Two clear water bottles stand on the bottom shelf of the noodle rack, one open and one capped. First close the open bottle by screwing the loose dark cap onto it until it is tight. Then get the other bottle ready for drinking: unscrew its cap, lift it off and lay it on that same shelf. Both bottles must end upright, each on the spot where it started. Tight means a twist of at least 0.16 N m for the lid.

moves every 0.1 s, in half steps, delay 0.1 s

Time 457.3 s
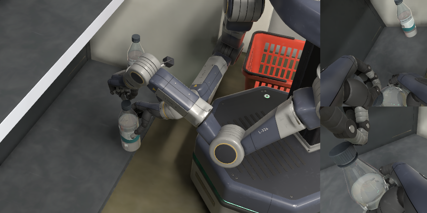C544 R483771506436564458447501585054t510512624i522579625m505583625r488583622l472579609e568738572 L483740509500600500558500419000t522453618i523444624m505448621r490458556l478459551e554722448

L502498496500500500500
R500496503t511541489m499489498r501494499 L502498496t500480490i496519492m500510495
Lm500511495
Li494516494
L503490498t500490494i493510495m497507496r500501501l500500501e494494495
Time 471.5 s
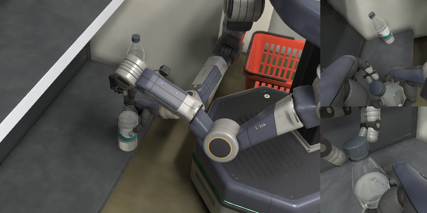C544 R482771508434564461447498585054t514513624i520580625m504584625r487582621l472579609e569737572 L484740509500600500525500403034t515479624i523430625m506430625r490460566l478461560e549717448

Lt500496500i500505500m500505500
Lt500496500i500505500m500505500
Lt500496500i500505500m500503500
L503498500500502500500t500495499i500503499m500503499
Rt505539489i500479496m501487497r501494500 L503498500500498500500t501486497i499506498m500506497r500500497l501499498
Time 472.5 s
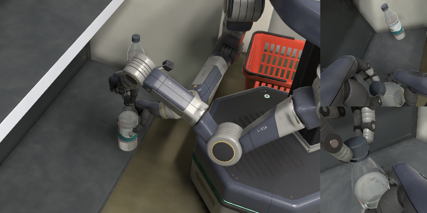C544 R482771508434564461447498585054t514513624i521580625m504584625r487582622l472579609e569737572 L484740509500600500549500413023t515473624i523436625m506436625r490460563l479460557e553721447

L500498500498424501500r500500497l500500498
L502498499500426500500
L502498499500426500500r500499497l500499498
L502498499500424500500
L502498499498424501500
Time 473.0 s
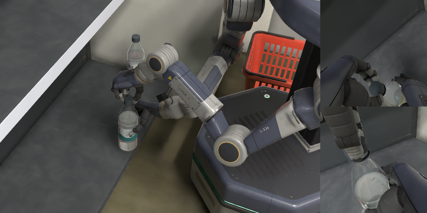C544 R482771508434564461447498585054t514513624i521580625m504584625r487582622l472579609e569737572 L484740509500600500594500465023t515474624i523436625m506436625r490460559l479460553e558725452

L502498499498426501500r500499498l500499498
L502498499500426500500
L500498500500424500500
L500498500499424498500r499498499
L502498499500426500500
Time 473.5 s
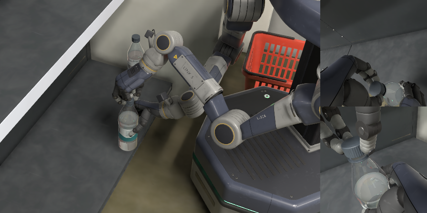C544 R482771508434564461447498585054t514513624i521580625m504584625r487582622l472579609e569737572 L484740509500600500594500535023t515474624i523436625m506436625r490458556l478458551e557720464

L502498499500426500500
L502498499500426500500
L503498500500430500500
L503498500500444500500
Rt505539489 L502498499500462500500
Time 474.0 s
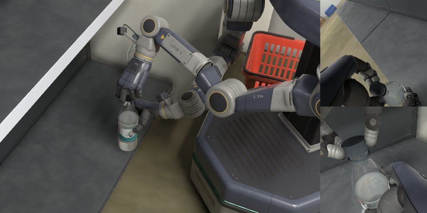C544 R482771508434564461447498585054t514513624i521580625m504584625r487582622l472579609e569737572 L484740509501600500545500589023t515474624i523436625m506436625r489457556l478458551e552702481

L503494498500480500500
L502492499
L502490499
L502492499
L502494499
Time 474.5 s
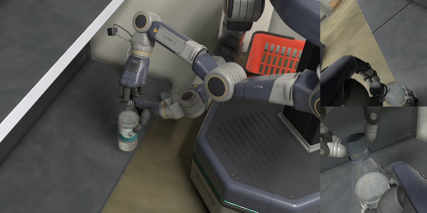C544 R482771508434564461447498585054t515513624i521580625m504584625r487582622l472579609e569737572 L485738509501600500533500595023t515474624i523436625m506436625r489457556l478458551e552698483

hold
hold
L502490499
L502484499
L500480500
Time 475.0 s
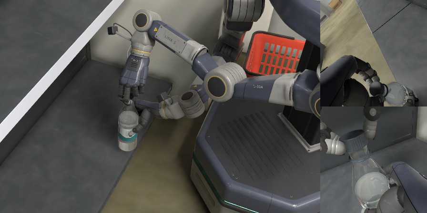C544 R482771508434564461447498585054t515513624i521580625m504584625r487582622l472579609e569737572 L485737509501600500533500594023t515474624i523436625m506436625r489457556l478458551e552697483

L500482500
Re514504492 L502488499
Re530506484
Re533506481
Re531506481
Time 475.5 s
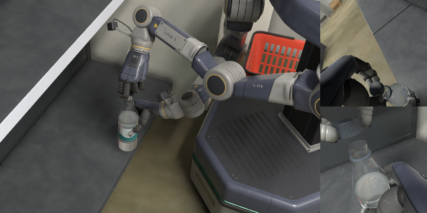C544 R482771508434564461447498585054t515513624i521580625m504584625r487582622l472579609e572738571 L485734509501600500533500594023t515474624i523436625m506436625r489457556l478458551e551696483

Re531506481
Re529504479
Re528502480
Re525502480
Re523502481
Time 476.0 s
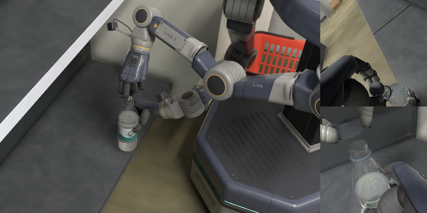C544 R482771508434564461447498585054t515513624i521580625m504584625r487582622l472579609e580739565 L485734509501600500533500594023t515474624i523436625m506436625r489457556l478458551e551696483

Re523502481
R499496506e522500482 L499496498500504500500
R492496520 L493490490500512500500
R485498538 L487484482500524500500
R475498554500502500500 L483488480500534500500
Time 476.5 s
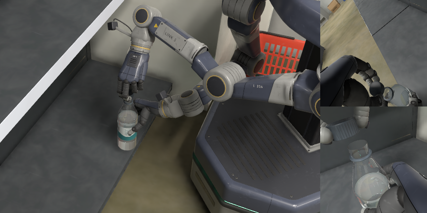C544 R481771510434564461447498585054t515513624i521580625m504584625r487582622l472579609e586739561 L484733508501600500537500593023t515474624i523436625m506436625r489457556l478458551e551697482

R468496566500506500500 L479494481501542502500
R460494575500512500500t502539489i500479496m500488498 L478502483500546503500t501476492m500511496
R456494580500518500500 L480510485498548501500
R454494581500522500500 L481520487500550500500
R453494579500526500500 L481528487500550500500e504540451
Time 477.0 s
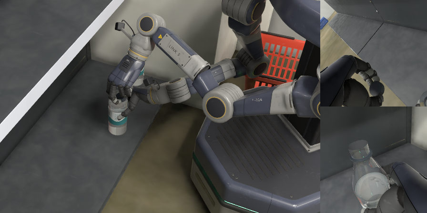C544 R471771529431564466454498589054t515513624i521580625m504584625r487582622l472579609e588739558 L478733503500600499570500572023t515473624i523436625m506436625r489457556l478458551e551708472

R455492578500528500500 L481534487500548500500
R458492579499530498500 L482540488501548502500
R459492580500534497500 L486550490503548500500
R459492580502536499500 L487560492502548499500
R460492582500536500500 L488568494500548500500
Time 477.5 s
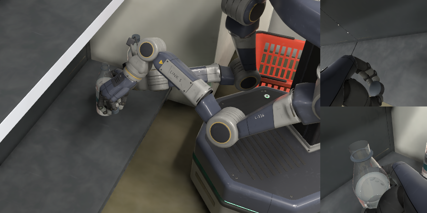C544 R458770551426565485480499598054t514513624i521580625m504584625r487582622l472579609e579744545 L473744500500600499595500532023t515473624i523436625m506436625r489457556l478458551e554719460

R462492585500538500500 L488574494501546502500
R466490583500538500500 L491580494501542502500
R468490579500538500500 L492584496501536502500
R471490577500538500500 L493586497501528502500
R474490574500538500500 L496584498501520502500
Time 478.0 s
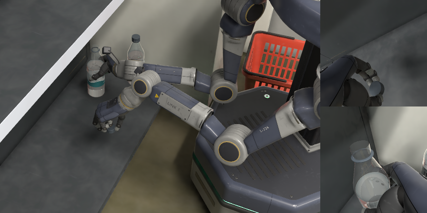C544 R447769578426566514518500598054t514513624i521580625m504584625r487582622l472579609e554744529 L469767499500600499599500489022t515473624i523436625m506436625r489457556l478458551e560727451

R477490575500540500500e406470471 L497584500500510500500
R478492577500538500500 L499582498
R483496576500532500500 L499570498
R489500574502524499500 L500554497501500502500
R492506562502512499500 L500538497
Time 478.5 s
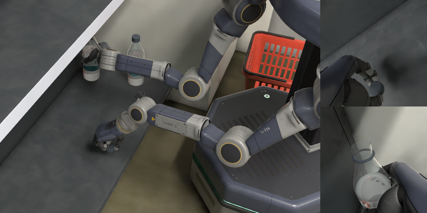C544 R442769598434566535547500588054t514513624i521580625m504584625r487582622l472579609e535737526 L469788498501600499598499482022t515473624i523436625m506436625r489457556l478458551e560727452

R495510545500504500500 L502528499
R500512527 L500518500
R500512514 L502514499
R500512507 L502512499
R501510504 L502510499
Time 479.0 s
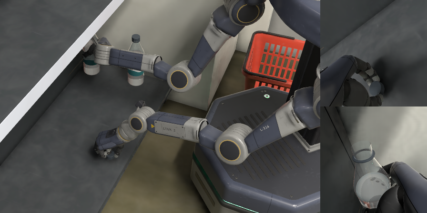C544 R440773609437567539552500585054t514513624i521580625m504584625r487582622l472579609e528734531 L468796498500600499598500482022t515473624i523436625m506436625r489457556l478458551e560726453

R501508502 L500506500
R501506502 L501504502
R502502499
R502502499
hold
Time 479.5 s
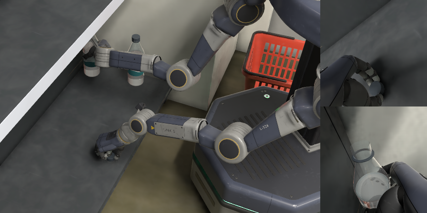C544 R440776610436566539553500585054t514513624i521580625m504584625r487582622l472579609e528734532 L469798498500600499598500482022t515473624i523436625m506436625r489457556l478458551e560726454

hold
R502496499
hold
hold
Lt503477493m500513495
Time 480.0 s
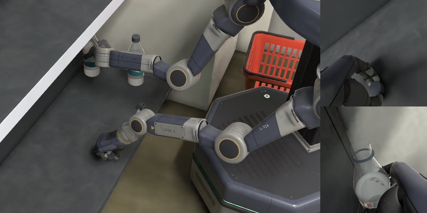C544 R440776610437567539552500585054t515513624i521580625m504584625r487582622l472579609e528734532 L469798498500600499598500482022t515473624i523436625m506436625r489457556l478458551e560726454

hold
R502496499
hold
hold
hold
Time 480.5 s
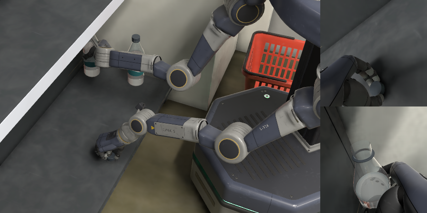C544 R440776610437567539552500585054t515513624i521580625m504584625r487582622l472579609e528734532 L469798498500600499598500482023t516474624i523436625m506437625r489457556l478458551e560726454

R500500500500498500500t501524496i500487499m500492499r500496500 L500500500500498500500t501485496i499507498m500507497
R500502500t500504500i500498500m500499500r500499500 Lt500497500i500501500m500501500
Rt500499500i500501500m500501500r500501500l500501500 L500496500t500501500i500499500m500499500
Rt500498500i500502500m500503500r500503500l500503500 L502496499t500502500i500497500m500497500
Rt500498500i500504500m500504500r500504500l500505500 Lt500503500i500496500m500496500
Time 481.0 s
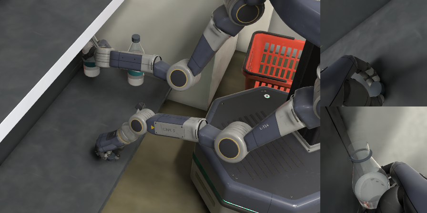C544 R440776610436567539552500586057t515511625i522581626m504585626r487582622l472579609e528734532 L468798498500600499598500483025t516475625i524435625m506436626r489457556l478458551e559726454

R503498500t500493499i500506500m500506500r500506500l500508500 L500496500500502500500t500505500i500494500m500492500r500501501l500501501
R503496500t499485499i499514500m500513500r500513500l501511499 L500490500t500513500i500486500m500485500r500501502
R503494498500502500500t500479499i499518500m500518500r500518500l500515496 L502480499i500486500m500485500r500502506l501502505
R507494493t500482498i499515499l500513495 L504468495r500501504l501501504
R513494491t500491499i500508499r500509499l500510495 L507454493t499503500r500502507l500500505
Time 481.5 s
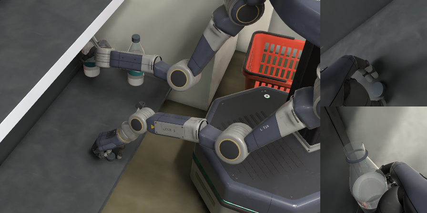C544 R441776610437567539552500585094t515492624i521600626m504602626r487600622l472595607e529734531 L469795498500600499598500482054t516488624i524419625m506419626r490459559l478460554e561727453

R519496489i500504499r500505499l500507496 L514440488m500499500r500501505l500501504
R524494486 L523432484l501501504
R527492479 L530430476r500500502
R526488472 L536432472
R526482457 L543434470
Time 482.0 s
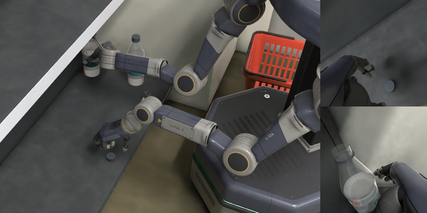C544 R446775606437567539552500585096t515487623i521605625m504606626r487607621l473602604e534737529 L473780494500600500598500482058t515489625i524417625m506417626r490460565l479461559e566732448

R523476439 L544438469
R508470428501498502500 L545446466
R495468423500496500500 L545454466
R485468420500492500500 L538462471
R484468418500486500500 L525472477
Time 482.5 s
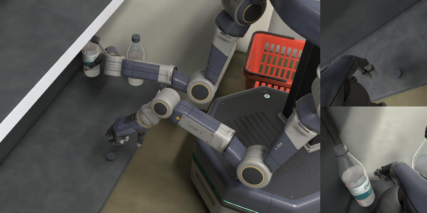C544 R449768587436567538551500586096t515487623i521604625m504606626r487607621l473602604e544740524 L486763485499600500598500482058t515489625i524417625m506417626r490460566l479461559e576738442

R487468419500482500500 L514486488
R492468420500482500500
R499470422500486500500
R504472429500488500500 L500498500
R506478442500492500500
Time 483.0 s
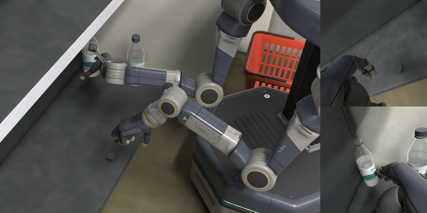C544 R447761567431567529539500592096t515487623i521604625m504606626r487607621l473602604e548741523 L489760482500600499598500482058t515489625i524417625m506417626r490460566l479461559e577738441

R506484457500496500500
R506490477
hold
hold
hold
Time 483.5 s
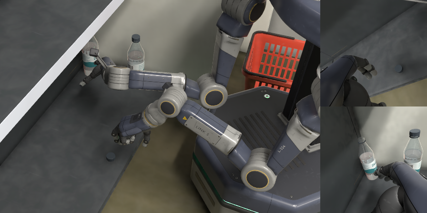C544 R448757557430567526535500594096t515487623i521604625m504606626r487607621l473602604e550741522 L489760482500600499598500482058t515489625i524417625m506417626r490460566l479461559e577738441

hold
hold
hold
hold
hold
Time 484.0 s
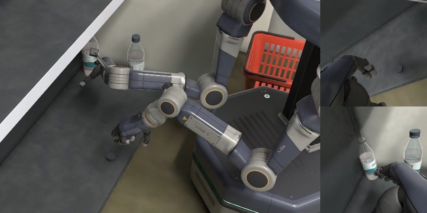C544 R448757557430567526535500594096t515487623i521604625m504606626r487607621l473602604e550741522 L489760482500600499598500482058t515489625i524417625m506417626r490460566l479461559e577738441

hold
hold
hold
hold
hold
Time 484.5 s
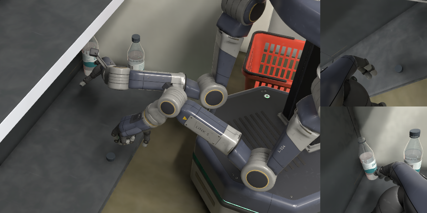C544 R448757557430567526535500594096t515487623i521604625m504606626r487607621l473602604e550741522 L489760482500600499598500482058t515489625i524417625m506417626r490460566l479461559e577738441

done
